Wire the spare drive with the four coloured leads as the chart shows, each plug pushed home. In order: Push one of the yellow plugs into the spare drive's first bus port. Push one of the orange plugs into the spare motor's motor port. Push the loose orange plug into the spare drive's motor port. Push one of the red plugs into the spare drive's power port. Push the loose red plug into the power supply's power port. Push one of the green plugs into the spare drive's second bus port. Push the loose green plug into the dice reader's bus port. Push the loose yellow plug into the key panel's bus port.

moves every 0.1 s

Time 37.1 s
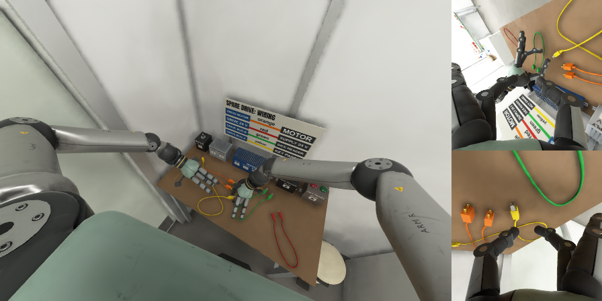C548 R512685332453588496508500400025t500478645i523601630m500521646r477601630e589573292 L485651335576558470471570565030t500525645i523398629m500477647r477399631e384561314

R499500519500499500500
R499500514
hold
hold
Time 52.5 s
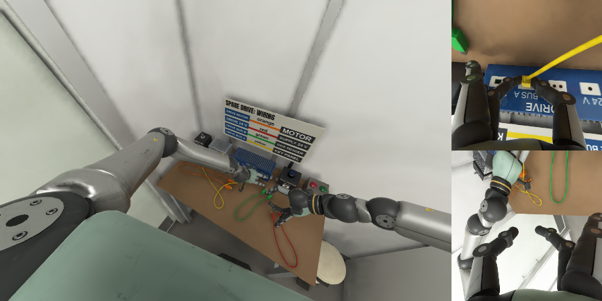C548 R546642311432563538530571437028t500476645i523600631m500522646r477600631e641556238 L541689368539578548419504559009t500514643i523416643m500487646r477422645e449587335

L500498499
L499498498
hold
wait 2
L500499499t500488495i500497499m500522490
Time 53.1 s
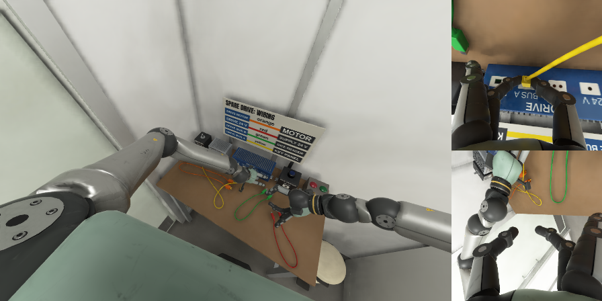C548 R546642311432563538530571437028t500476645i523600631m500522646r477600631e641556238 L541689368539578548419504559009t500514643i523416643m500487646r477422645e448587335

L501499500t500499500i500499500m500501500
Lt500501500m500499500
L500498500i500502501
L499497499t500500499i500501501m500500499
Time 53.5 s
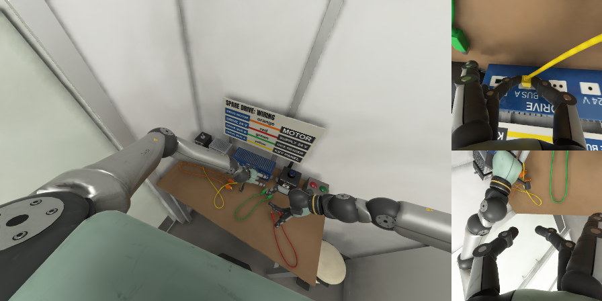C548 R546642311432563538530571437028t500476645i523600631m500522646r477600631e642556238 L542689368539578548420504559014t500516644i523415643m500485647r477422645e449587335

L497493497t500501499i500499500m500499499r500498499
L492487492t500505500i500496498m500494500r500494497
L486482488t500504501i500492495m500496500r500489494e485488505
L472480484496503503500t500505501m500495500r500488493e475482506
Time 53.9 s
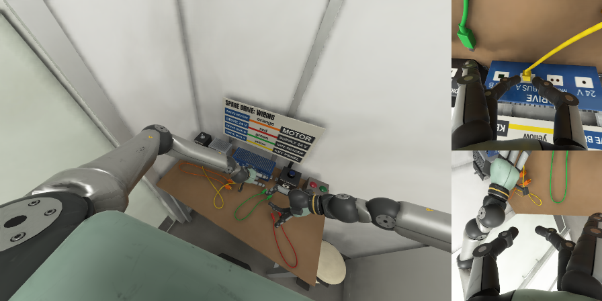C548 R546642311432562538530571437028t500476645i523600631m500522646r477600631e641556238 L538684365540578548420504559020t500519644i523413641m500481647r477417643e444583336

L459482480492506506500i500494495r500487492e465478505
L452486482487509509500t500502501i500495496r500488492e466475504
L450492485483512512500i500490492r500490493e474474503
L448496487482513513500r500493494e479476502
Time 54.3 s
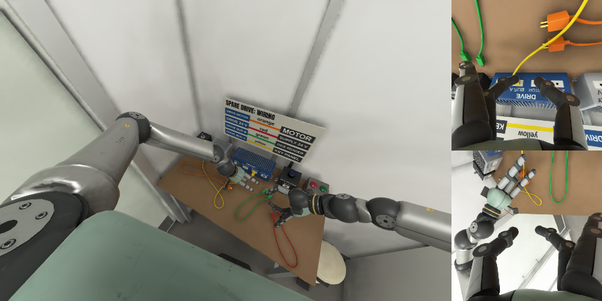C548 R546641311432563538530571437028t500476645i523600631m500522646r477600631e642556238 L520678358534590529428505569026t500522645i523408638m500479646r477403634e430573338

L448502487483512513500i500490492r500495496
L452513487487508510500i500493494
L459523488492505506500
L475528492496503503500i500498498
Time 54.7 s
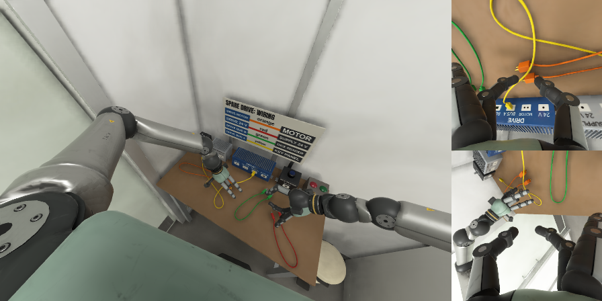C548 R546641311432563538530571437028t500476645i523600631m500522646r477600631e641556238 L501682352524597508436509576026t500522645i523399630m500479646r477397629e421569337

L491526497
L498523499
L500518499t500498500m500501500
L500511499t500495500m500505500
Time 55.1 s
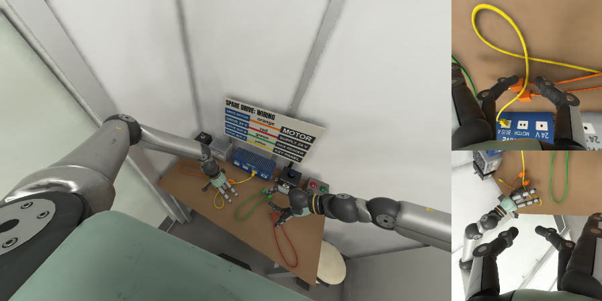C548 R546641311432563538530571437028t500476645i523600631m500522646r477600631e642556238 L497693351522597506437510577026t500522645i523398629m500479646r477398629e424575336

L499505499
L499501499500500500500t500495500m500505500
Lt500495500m500505500
Lt500495500m500505500
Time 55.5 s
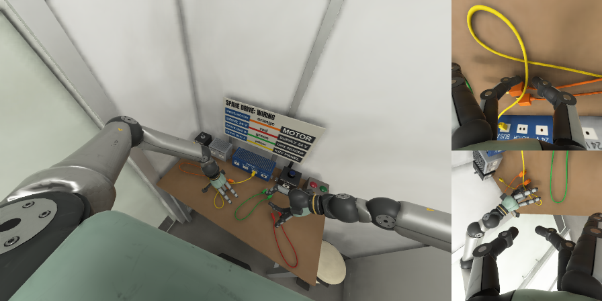C548 R546641311432563538530571437028t500476645i523600631m500522646r477600631e642556238 L496696351522597505437510577015t500517645i523398629m500484647r477398629e424576336

Lt500495500m500505500
Lt500495500m500505500
Lt500495500m500505500
Lt500495500m500505500
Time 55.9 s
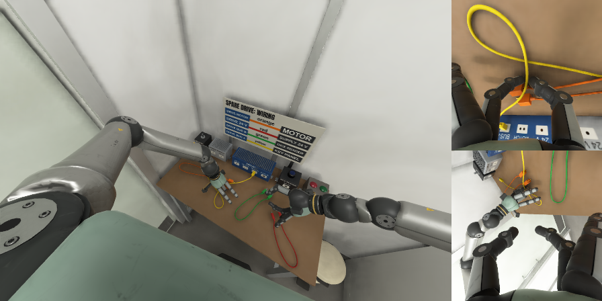C548 R546641311432563538530571437028t500476645i523600631m500522646r477600631e642556238 L496696351522597505437510577004t500511645i523398629m500490647r477398629e424576336

Lt500495500m500505500
L500498498t500499500m500502500
L501494494t500491496i500502502m500513494r500501501e502495502
L504490489t500481490i500506505m500528483r500504503
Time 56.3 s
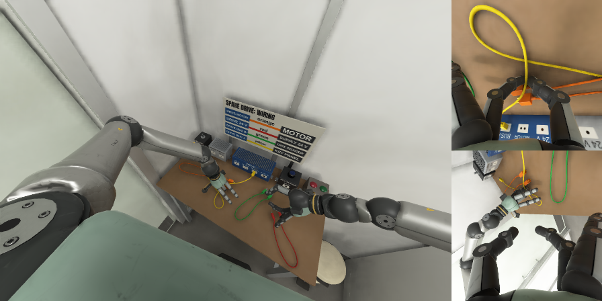C548 R546641311432563538530571437028t500476645i523600631m500522646r477600631e642556238 L497695351522597505437510577000t500509645i523398629m500493647r477398629e424575336

L510488479t500473483m500539471r500507506
L516489470i500506505m500536473r500507505
L522493467t500476485i500506505r500506505
L526498468i500506505m500536474r500506505
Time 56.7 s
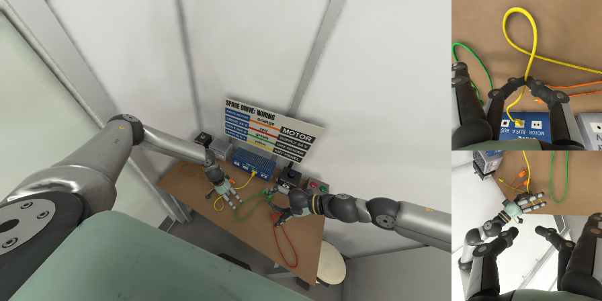C548 R546641311432563538530571437028t500476645i523600631m500522646r477600631e642556238 L504691339522597506437510577000t500506644i523404635m500496645r477405636e427576337

L526502470i500507505r500507504
L522505475e523510501
L514508482r500505503e519509500
L507508490i500502501r500507504e512507499
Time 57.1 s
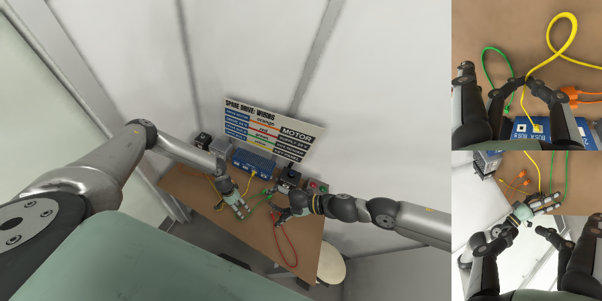C548 R546642311432563538530571437028t500476645i523600631m500522646r477600631e641556238 L513693329522597506437510577000t500506644i523411640m500495646r477412640e435580337

L502505495i500503501r500507504
Li500503502
Li500504502r500504502
Li500505502r500503501
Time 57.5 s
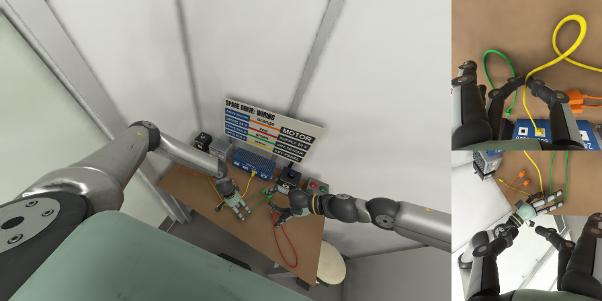C548 R546642311432563538530571437028t500476645i523600631m500522646r477600631e642556238 L514695328522597506437510577000t500506644i523414642m500495646r477419644e437581337

Li500502501r500503501
Lt500477486m500535475r500501500
L500499501t500489493i500492496m500522486r500492496
Lt500507499i500487491m500498497r500483490
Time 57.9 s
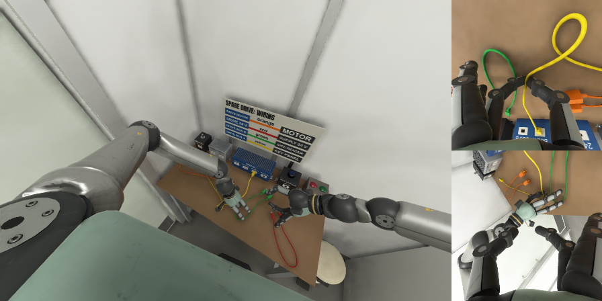C548 R546642311432563538530571437028t500476645i523600631m500522646r477600631e641556238 L514695328522597506437510577000t500507644i523413641m500495646r477418643e436581337

L500499500t500517501i500484489m500484501r500482489
Lt500518502i500487490m500481502r500487491
L499496499t500515502i500491493r500490492
R498500501499501500500i500502498r500502498 L498490498t500507501m500493501r500493494
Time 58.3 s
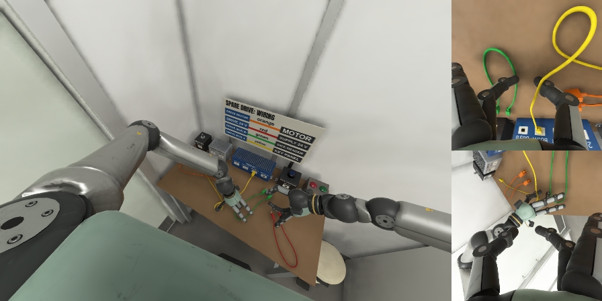C548 R546642311432563538530571437028t500476645i523600631m500522646r477600631e641556238 L514694328522597505437510577025t500521645i523399631m500479647r477402633e436581337

R492503506497503500500t500504499m500496499 L496482498r500495496
R485508512494507500500t500501500m500499500 L491475500499501499500t500502500m500499500
R479515520489511500500t500499500i500504496m500500501r500504496 L480466507497503497500t500505500m500495500
R473521526486514500500t500499500i500504496m500501501r500504496 L470461513494506493500
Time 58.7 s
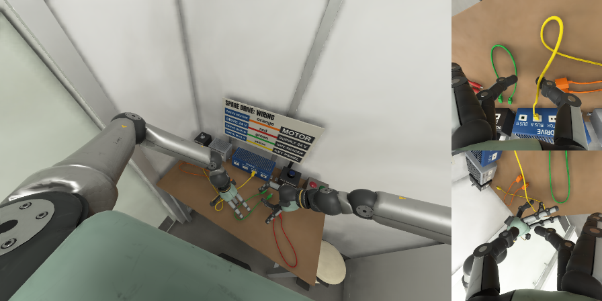C548 R541646317435566538523565427026t500478645i523600632m500521646r477600632e637559248 L509683329524597503439513578031t500525645i523397629m500476647r477397629e428574338

R468523531484516499500 L464462518490510489500
R467524533483516499500i500503498r500503498 L461466521486512486500e445473483
R467525532484516500500e460513550 L460468523485514483500e456478482
R468526530484517500500i500503497r500503497 L460469524484515482500
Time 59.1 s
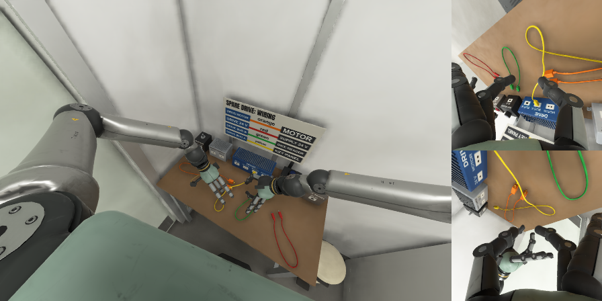C548 R526659332445576534501541409027t500477645i523601630m500521647r477601630e624565270 L492666339544587476462542582038t500529645i523397629m500473647r477397629e405563330

R470527529483517500500 L459469525484515482500
R473527527484516499500i500501499r500501499 L461473523485514484500
R473530528483517499500 L464477521486513485500
R475531526484516500500 L471481517488511487500
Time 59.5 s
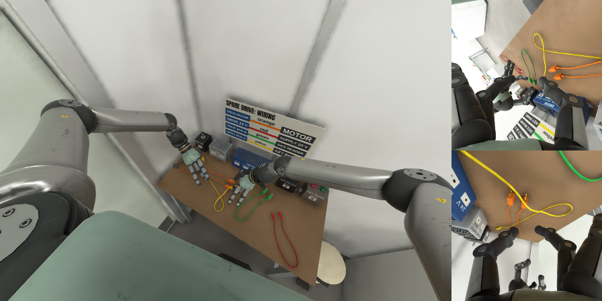C549 R513672345453584526477516404027t500477645i523603629m500521647r477603629e603573285 L476655348555567450491565576039t500529645i523397629m500473647r477397629e402559329

R479529521486514500500 L480486513491508491500
R484526515488512499500 L488491508495505494500
R492520507492509499500 L496496501498503498500
R496513501496506500500 L499498498
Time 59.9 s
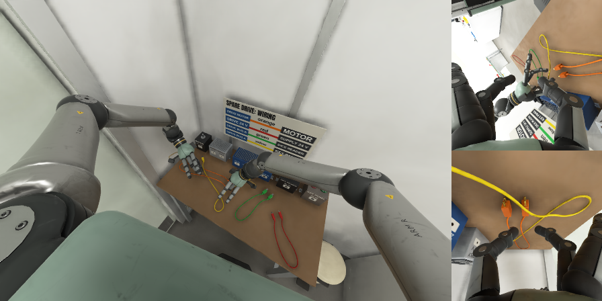C549 R507682350456588519463501407027t500477645i523603629m500521647r477603629e586581290 L471652351557558442501570571039t500529645i523397629m500473647r477397629e409558332

R499506499
R500501499500500500500
hold
hold
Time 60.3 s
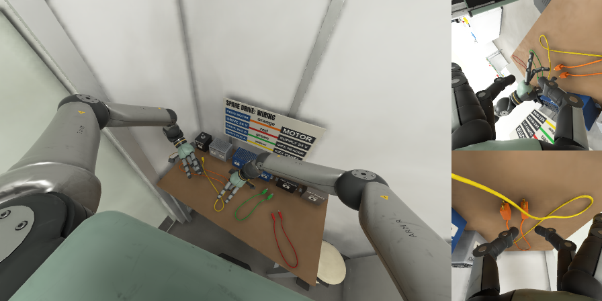C549 R507684351457588518461500408027t500477645i523603629m500521647r477603629e584583291 L471651351556559442501570571039t500529645i523397629m500473647r477397629e409558333

hold
hold
R503498498 L502499497
hold
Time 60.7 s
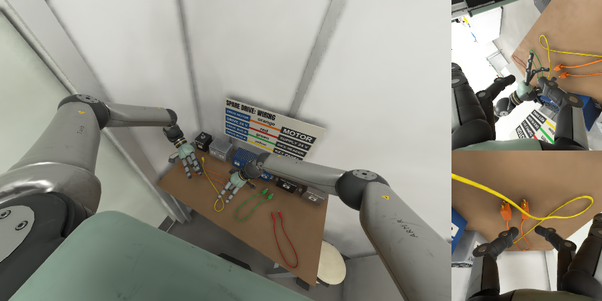C549 R507684351457588518461500408027t500477645i523603629m500521647r477603629e584583290 L471652351556559442501570571039t500529645i523397629m500473647r477397629e409558333

hold
hold
R493499501500501500500
R487501504
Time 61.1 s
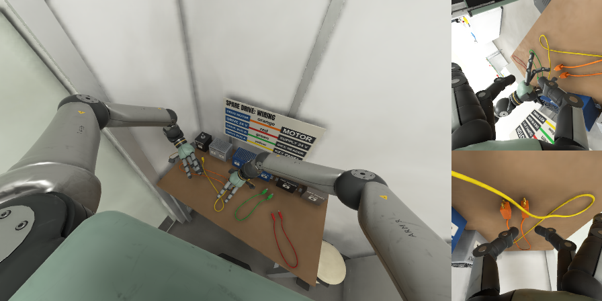C549 R505684352457588519460500408027t500477645i523603629m500521647r477603629e583583291 L471652351556559442501570571039t500529645i523397629m500473647r477397629e409558333

R490510503500501500500
R496520499
R500523498
R504520498
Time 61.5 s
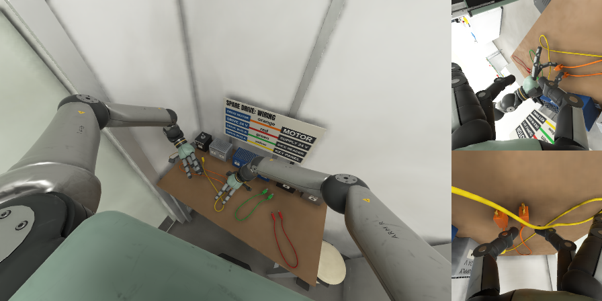C549 R504693352457588519460500408027t500477645i523603629m500521647r477603629e577587290 L471652351556559442501570571039t500529645i523397629m500473647r477397629e409558333

R508512496 L501498498
R511505494
R511501494
R509499495t500501500m500498500
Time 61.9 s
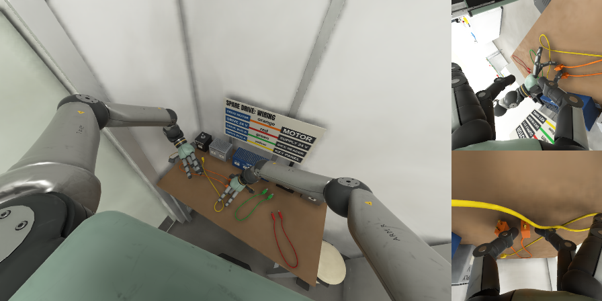C549 R507695351457588519460500409027t500477645i523603629m500521647r477603629e579589289 L471651351556559442501570571039t500529645i523397629m500473647r477397629e409558333

R505498497t500504500m500495500
Rm500495500
R501499499t500504500m500495500
Rt500504500m500495500
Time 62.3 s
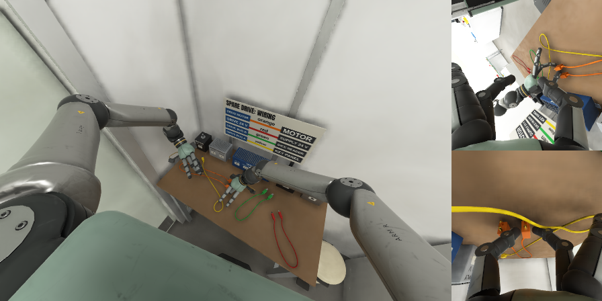C549 R508695350457588519460500408019t500480645i523603629m500517647r477603629e580589289 L471651351556559442501570571039t500529645i523397629m500473647r477397629e409558333

Rt500504500m500495500
Rt500504500m500495500
Rt500504500m500495500
Rt500505498i500499501m500491496r500499501
Rt500516493i500495505m500475487r500495505
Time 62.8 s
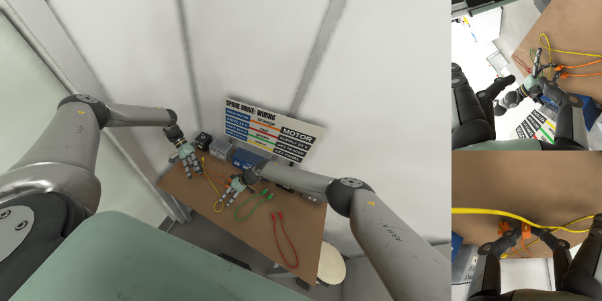C549 R508695350457588519460500408012t500484645i523603629m500513647r477603629e580589289 L471651351556559442501570571039t500529645i523397629m500473647r477397629e409558333

Rt500525487i500494505m500462476r500494505
Rt500527485i500494505m500460473r500494505
Ri500494505m500461474r500494505
Rt500526486i500494505r500494505
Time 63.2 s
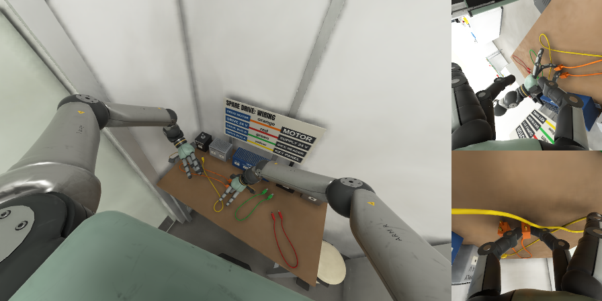C549 R508695350457588519460500409008t500485644i523596634m500511646r477596634e580589289 L471651351556559442501570571039t500529645i523397629m500473647r477397629e409558333

Ri500493505r500493505
hold
hold
Ri500496503r500496503
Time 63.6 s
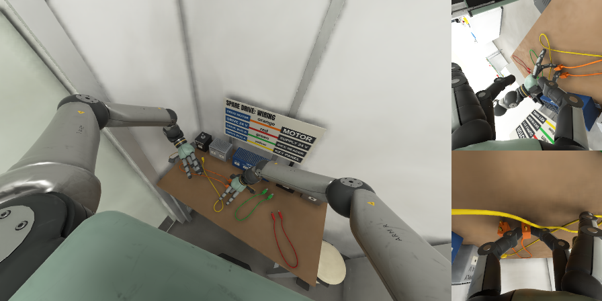C549 R508695350457588519460500408008t500485644i523589640m500511646r477589640e580589289 L471651351556559442501570571039t500529645i523397629m500473647r477397629e409558333

Ri500495503r500495503
hold
Ri500499500r500499500
R499499499i500499500r500499500
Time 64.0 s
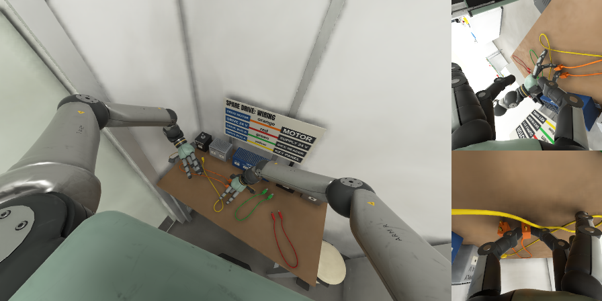C549 R508695350457588519460500408008t500485644i523585642m500511646r477585642e580589289 L471651351556559442501570571039t500529645i523397629m500473647r477397629e409558333

R493496502i500498501r500498501
R486493505i500496502r500496502
R480488507
R479484507
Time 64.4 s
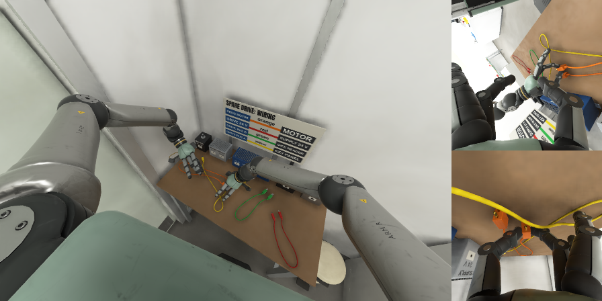C549 R501692353457588519460500408008t500485644i523582644m500511646r477582644e575588290 L471651351556559442501570571039t500529645i523397629m500473647r477397629e409558333

R483476506i500497501r500497501
R491470503e499482509
R495470497
R496472492501500500500i500498501r500498501
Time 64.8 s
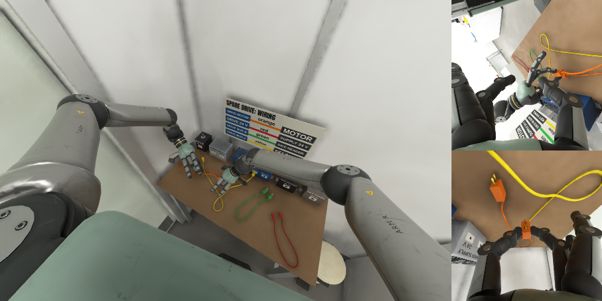C549 R498681354457588519460500409008t500485644i523579645m500511646r477579645e576581293 L471651351556559442501570571039t500529645i523397629m500473647r477397629e409557333

R494474487505497499500
R493477483510494497500
R491480479518491496500
R490482476525488495500
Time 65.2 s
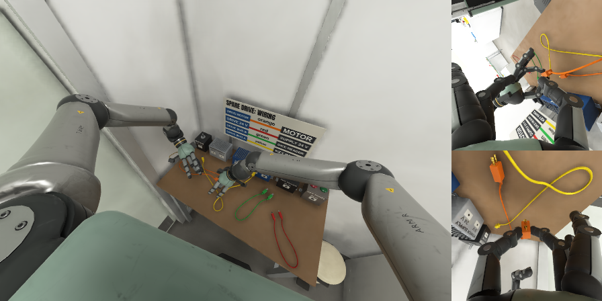C549 R494671348459586530468517407008t500485644i523578645m500511646r477578645e583577293 L471651351556559442501570571039t500529645i523397629m500473647r477397629e409557333

R491484475528486494500
R491485474529486494500e510494498
R491487477527487494500e505494500
R492490480523489495500e499495502 L503501497
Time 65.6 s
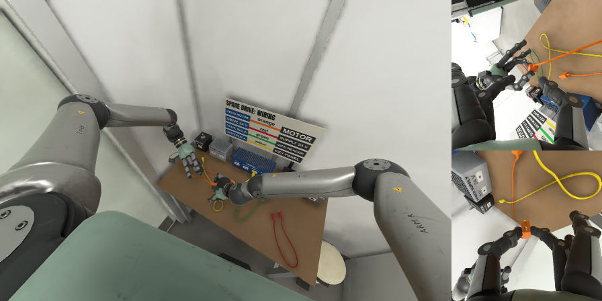C548 R489665338457571556492559420008t500485644i523577645m500511646r477577645e588574292 L471651351556559442501570571039t500529645i523397629m500473647r477397629e409558333

R495494484517492497500 L513512487
R497496490511495498500 L522520478
R498498494 L517515482
R500499497502499500500
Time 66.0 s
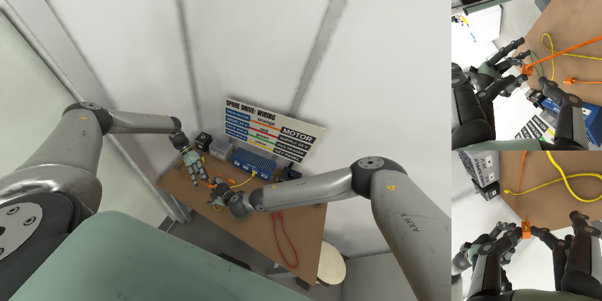C549 R488663335455564563499570428008t500485644i523577645m500511646r477577645e587573293 L478658345556559441501570571039t500529645i523397629m500473647r477397629e409562332

L501499498
hold
hold
hold
L507506491501503499500
